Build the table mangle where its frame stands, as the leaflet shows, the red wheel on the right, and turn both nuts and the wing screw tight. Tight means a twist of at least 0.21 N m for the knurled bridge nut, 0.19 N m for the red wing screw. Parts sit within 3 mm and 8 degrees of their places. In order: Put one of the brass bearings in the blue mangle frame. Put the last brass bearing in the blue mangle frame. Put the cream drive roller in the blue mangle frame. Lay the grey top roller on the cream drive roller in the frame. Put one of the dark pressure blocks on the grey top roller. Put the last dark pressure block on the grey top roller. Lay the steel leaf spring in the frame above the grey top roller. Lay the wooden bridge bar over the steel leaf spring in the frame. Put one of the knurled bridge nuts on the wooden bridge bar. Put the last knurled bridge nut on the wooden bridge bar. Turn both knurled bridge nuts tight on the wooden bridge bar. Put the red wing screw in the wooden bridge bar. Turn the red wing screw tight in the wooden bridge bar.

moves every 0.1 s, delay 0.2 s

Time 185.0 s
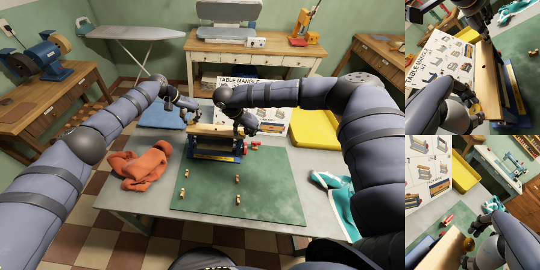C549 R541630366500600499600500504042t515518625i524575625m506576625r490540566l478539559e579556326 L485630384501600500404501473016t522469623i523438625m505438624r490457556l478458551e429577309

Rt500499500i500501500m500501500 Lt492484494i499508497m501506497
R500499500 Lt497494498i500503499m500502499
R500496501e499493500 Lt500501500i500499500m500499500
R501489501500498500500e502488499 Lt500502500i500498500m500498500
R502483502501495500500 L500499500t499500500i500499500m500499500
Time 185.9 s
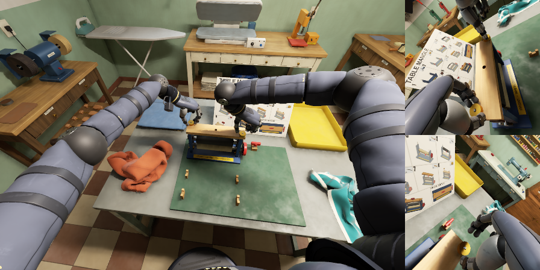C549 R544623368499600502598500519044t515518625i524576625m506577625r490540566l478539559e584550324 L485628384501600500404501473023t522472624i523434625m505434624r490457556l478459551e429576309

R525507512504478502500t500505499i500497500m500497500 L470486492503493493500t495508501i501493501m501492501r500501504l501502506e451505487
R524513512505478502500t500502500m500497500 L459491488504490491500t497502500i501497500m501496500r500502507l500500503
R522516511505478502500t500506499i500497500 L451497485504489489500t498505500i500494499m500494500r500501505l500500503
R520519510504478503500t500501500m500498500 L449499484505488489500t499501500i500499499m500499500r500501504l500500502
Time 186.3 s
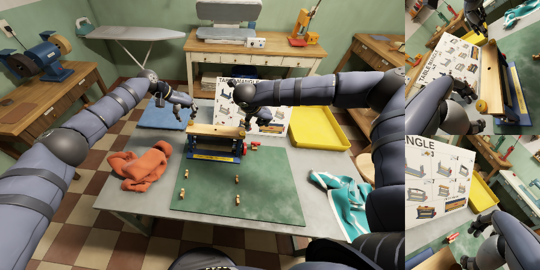C549 R555625374495600507586500550038t515521624i524573625m506574625r490540566l478539559e598549316 L473621381510599505408511463042t516482625i524425626m506425625r490459562l478461557e408577303

R519524508503478503500t500504499i500497499m500498499 L450502484505488490500t499503500i500497500m500497500
R517527507504478504500t500499500i500499500m499500500e521508482 L453504486505489490500r500500501e460513461
R514529507504478504500m500499500 L459505489505491491500l501500501e469510465
R511530506503478504500 L466505491504492493500
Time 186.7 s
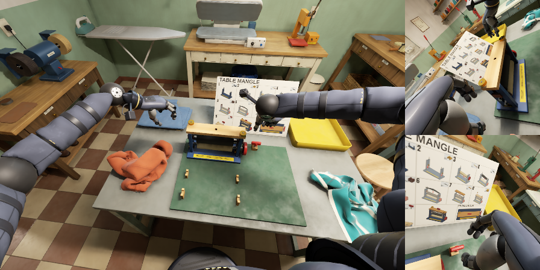C549 R563635378488599510564500576032t515524624i524571625m506572625r490540566l478539559e609553308 L452622375524596516419529449048t515485625i524421626m506421625r490460566l478461559e387584286

R508531504502478505500 L477505494503495496500
R507531503502478505500e510518488 L488503498502497498500
R506530502502479505500e506520492 L496502499
R504528502502481504500e504517493
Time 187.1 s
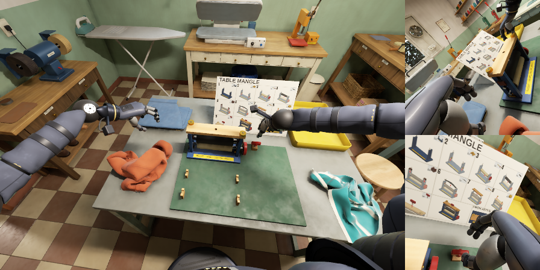C549 R566648380479597507535501594034t515523624i524571625m506572625r490540566l478539559e614558302 L442623373529593523426537444050t515485625i524421626m506421625r490460566l479461559e380587277

R502520501501486503500e501512497 L500500500
R501512500500492502500e498506502
R499505501500496502500
hold
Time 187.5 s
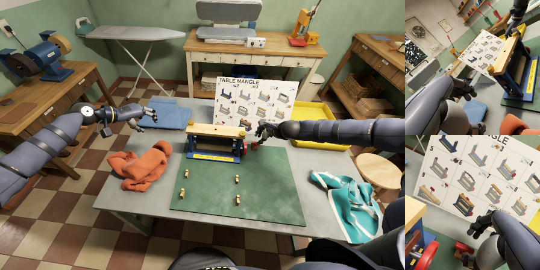C549 R567657380474596503515501599034t515522624i524571625m506572625r490540566l478539559e614564301 L441624373529593523426537444050t515485625i524421626m506421625r490460566l479461559e380588276

hold
hold
hold
hold
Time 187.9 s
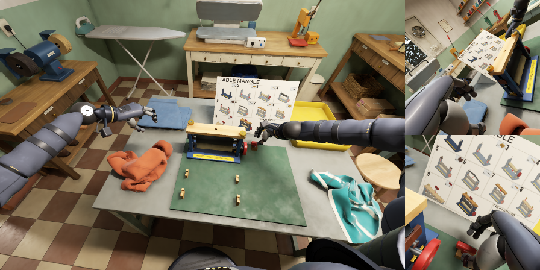C549 R567658380472596503512501599034t515522624i524571625m506572625r490540566l478539559e614563301 L441623373529593523426537444050t515485625i524421626m506421625r490460566l479461559e380587276

L500501501
hold
hold
hold
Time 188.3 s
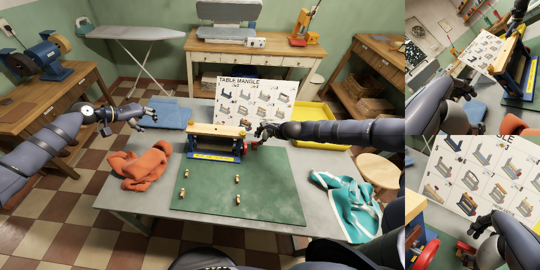C549 R567658380472596503512501599034t515522624i524571625m506572625r490540566l478539559e614564301 L441624373529593523426537444050t515485625i524421626m506421625r490460566l479461559e380588277

R500502500501500500500
R500506500
R500509500
R500511500500499499500
R500510500
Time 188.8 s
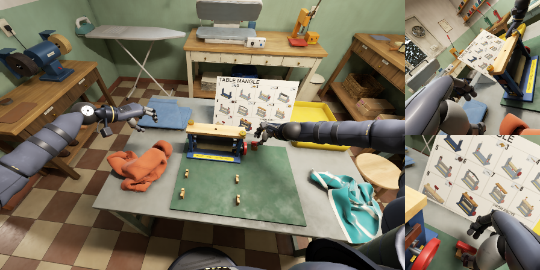C549 R567660380472596503512500599034t515522624i524571625m506572625r490540566l478539559e614565302 L441624373529593523426537444050t515485625i524421626m506421625r490460566l479461559e380588277

R500507500
R500503500
hold
hold
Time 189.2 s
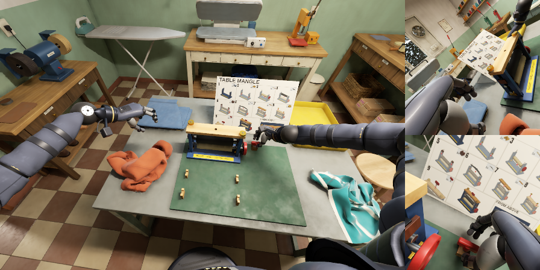C549 R567663380473596503511500599034t515522624i524571625m506572625r490540566l478539559e613567302 L441624373529593523426537444050t515485625i524421626m506421625r490460566l479461559e380588277

Rt500503500i500496500m500496500
Rt500504500i500495500
Ri500495500m500495500
Rt500503500i500495500m500495500
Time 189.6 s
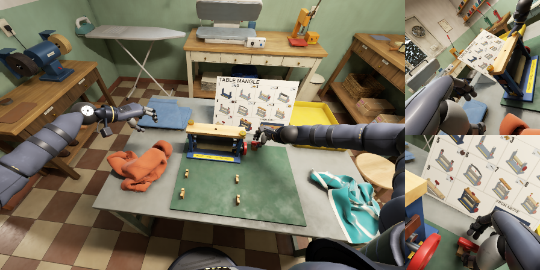C549 R567663380473596503511500599029t515524624i524568625m506569625r490540566l478539559e613567302 L441624373529593523426537444050t515485625i524421626m506421625r490460566l479461559e380588277

Rt500503500i500495500m500495500
Rt500503500i500495500m500495500
Rt500503500i500494500m500495500
Rt500504500i500494500m500495500
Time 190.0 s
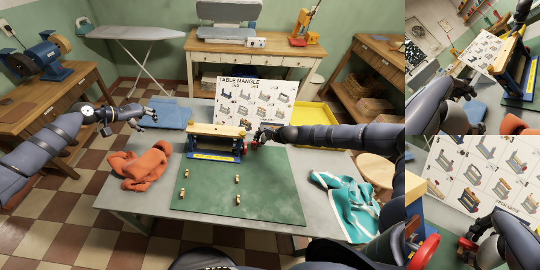C549 R567663380473596503511500599019t515528624i524562626m506562625r490540566l478539559e613567302 L441624373529593523426537444050t515485625i524421626m506421625r490460566l479461559e380588277

Ri500494500m500495500
Rt500504500i500494500m500495500
Rt500499500i500499499m500495500
Rt500502500i500497499m500499500
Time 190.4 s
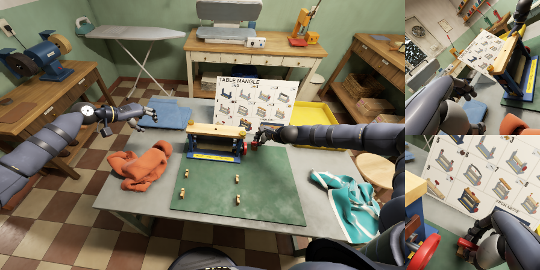C549 R567663380473596503511500599012t515530624i524557626m506558625r490540566l478539559e613567302 L441624373529593523426537444050t515485625i524421626m506421625r490460566l479461559e380588277

Rt501510497i499495498m500497498r500500499l500500499
Rt502518494i498491497m499495496r500500497l501500497
Rt502522492i497490496m499492495
R500499500t502520493i497489496r500500497
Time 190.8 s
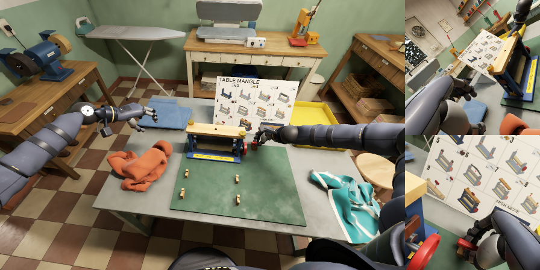C549 R567663380473596503511500599010t515531624i524556626m507556625r490540565l478539558e613567302 L441624373529593523426537444050t515485625i524421626m506421625r490460566l479461559e380588277

R500495500m500491496r500500497l501500498
R500490500t502519494l500500498
R500482500r500500497l500500498
R499474501m499491496r500500497l500500498
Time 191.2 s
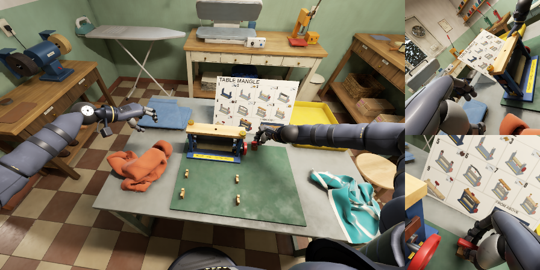C549 R567661380473596503512500599009t515532624i523556626m507556625r490540561l479539555e613566302 L441624373529593523426537444050t515485625i524421626m506421625r490460566l479461559e380588277

R498465503e508486492
R495458506r500501498l500501498e507484493
R491453509499501501500e503479499 L500500500
R484451511
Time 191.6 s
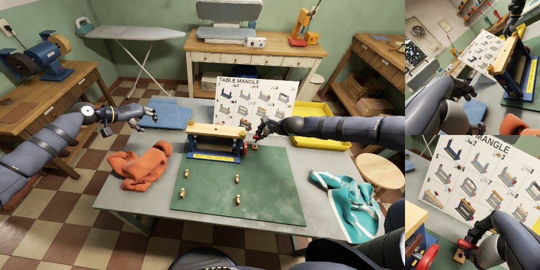C549 R566647382473596504512500599008t515533624i523555626m507556625r490540558l479540553e616560299 L441624373529593523426537444050t515485625i524421626m506421625r490460566l479461559e380588277

R475453511498500500500m499490495r500501499l500501499
R467457508
R459465502499500500500
R453472496499500500500r499501499l500501499
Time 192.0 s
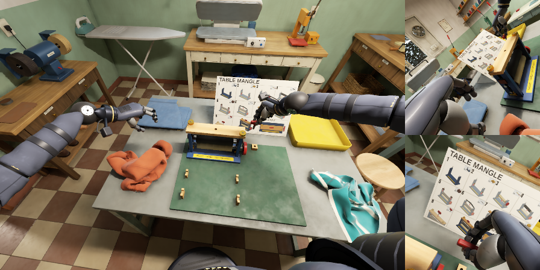C549 R556626386473596502512502599008t515533624i523555626m507556625r490541557l478541552e614551302 L441623373529593523426537444050t515485625i524421626m506421625r490460566l479461559e380588277

R450480491499500500500e480488519
R449485487499501500500
R449490484498501500500
R451493484
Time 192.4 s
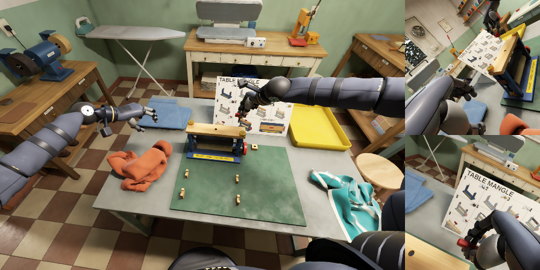C549 R532616382473596500513504599008t515533624i523555626m507556625r490542556l478542551e606547310 L441624373529593523426537444050t515485625i524421626m506421625r490460566l479461559e380588277

R459499487
R468504491
R480507494499500501500
R491505497
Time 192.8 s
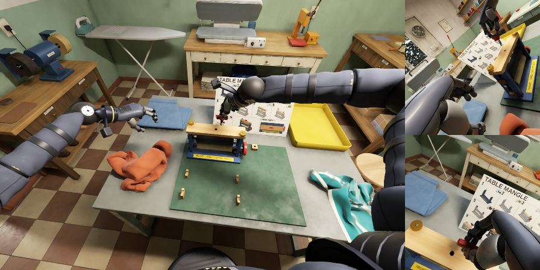C549 R516616377473596499514505599008t515533624i523555626m507556625r490542556l478542551e596547318 L441624373529593523426537444050t515485625i524421626m506421625r490460566l479461559e381588277

R497503499
hold
hold
hold
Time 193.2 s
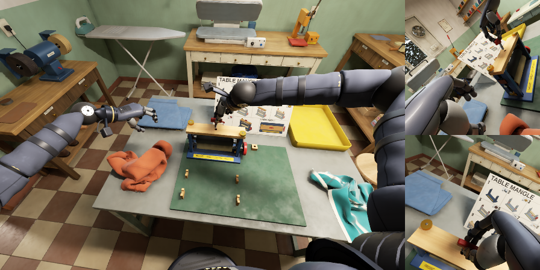C549 R513618376472596499514505599008t515533624i523555626m507556625r490542556l478542551e594547319 L441624373529593523426537444050t515485625i524421626m506421625r490460566l479461559e380588277

R501500500499500500500
R502501500498500500500
R502502500498500500500e497495501
R501503500498500500500e498498501
R500504500e498500501
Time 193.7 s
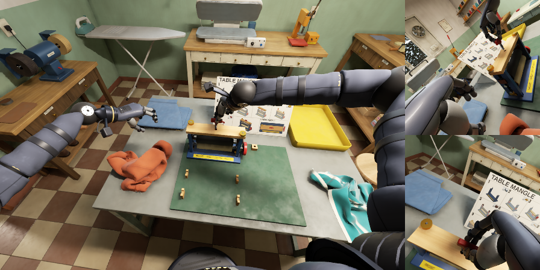C549 R514618376472596497514507599008t515533624i523555626m507556625r490542556l478542551e594547319 L441624373529593523426537444050t515485625i524421626m506421625r490460566l479461559e380588277

R500504500e498501501
R500502500e501503500
R500502500e501503500
R501503499e500500500
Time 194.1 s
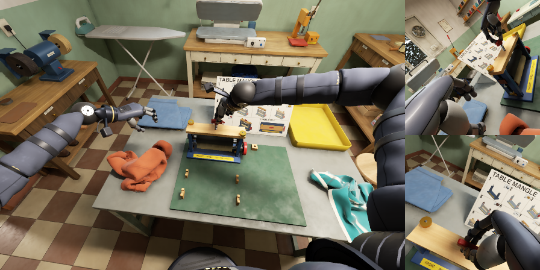C549 R514620376472596495514509599008t515533624i523555626m507556625r490542556l478542551e593547319 L441624373529593523426537444050t515485625i524421626m506421625r490460566l479461559e380587277

R500503499e500500500
R499502500
R500504500
R500505500
